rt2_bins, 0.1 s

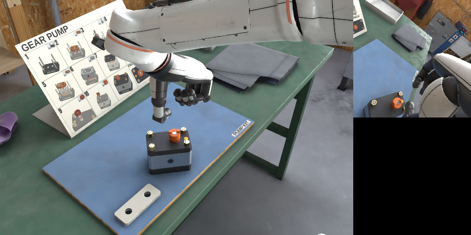R 567 -118 195, 0 0 -100, -5 -100 0, 21, tips 24 37 154, 24 97 157, 9 62 106, -14 57 94, -30 55 84. Base. Camera 199 396 708, 44 -62 -64, -82 -58 0

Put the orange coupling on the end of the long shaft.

1 128 128 128 128 128 128 215 128 128 128 128 128 128 128 128 128 128 128 128 128 128 128 128 128 128
